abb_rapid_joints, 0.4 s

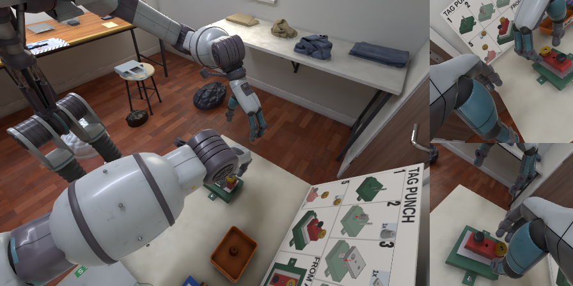R joints 75 33 -74 97 75 -56 -14, 663 44 80, 0 0 -100, 31 95 0, 44, tips 21 26 153, 34 90 154, 9 91 154. L joints 41 50 -31 119 46 -73 21, 628 231 120, 0 1 -100, -92 39 0, 100, tips 22 2 153, 30 -118 155, 6 -118 155. Torso joints 537. Base. Camera 750 -295 607, -26 62 -74, 91 42 3
T_ROB_R: MoveAbsJ [74.9,32.8,-74.5,97.0,74.6,-55.6,-14.0], vmax, fine, tool0;
T_ROB_R: g_MoveTo 44.2;
T_ROB_R: Set_thumb [20.9,25.7,153.4];
T_ROB_R: Set_index [33.9,90.3,154.1];
T_ROB_R: Set_middle [8.5,90.5,154.1];
T_ROB_L: MoveAbsJ [40.7,50.3,-31.3,119.0,46.0,-73.1,21.2], vmax, fine, tool0;
T_ROB_L: g_MoveTo 99.8;
T_ROB_L: Set_thumb [21.6,2.4,153.3];
T_ROB_L: Set_index [30.0,-117.7,154.7];
T_ROB_L: Set_middle [5.8,-117.9,154.8];
Set_torso [536.8];
Set_base [0.0,0.0,0.0];

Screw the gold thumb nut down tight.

T_ROB_R: MoveAbsJ [77.4,33.6,-72.7,99.6,76.2,-58.9,-12.0], vmax, fine, tool0;
T_ROB_R: g_MoveTo 45.3;
T_ROB_R: Set_thumb [21.0,24.8,153.4];
T_ROB_R: Set_index [33.9,91.3,155.1];
T_ROB_R: Set_middle [8.5,90.6,154.1];
T_ROB_L: g_MoveTo 99.9;
T_ROB_L: Set_thumb [21.6,2.6,153.2];
T_ROB_L: Set_index [30.0,-117.9,154.7];
T_ROB_L: Set_middle [5.8,-118.1,154.8];
Set_base [0.1,-0.1,0.0];
